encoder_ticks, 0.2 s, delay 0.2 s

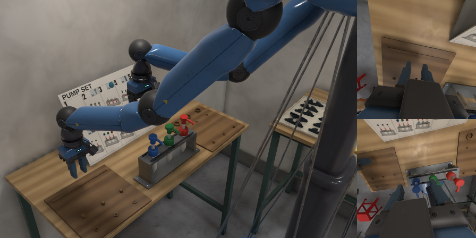R joints -42 35 71 0 -106 42, 491 154 1063, -1 0 -100, -1 -100 0, 70. L joints 20 32 44 0 -76 -20, 573 395 887, 0 0 -100, 0 -100 0, 30. Torso joints 845. Base. Camera -261 859 1710, 53 -64 -55, -76 -65 2
1572,2445,2860,2052,838,2530,70,2275,2414,2550,2050,1180,1818,30,845,0,0,2048

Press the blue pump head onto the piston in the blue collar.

1577,2452,2855,2051,836,2525,70,2276,2414,2551,2050,1180,1817,30,845,0,0,2048
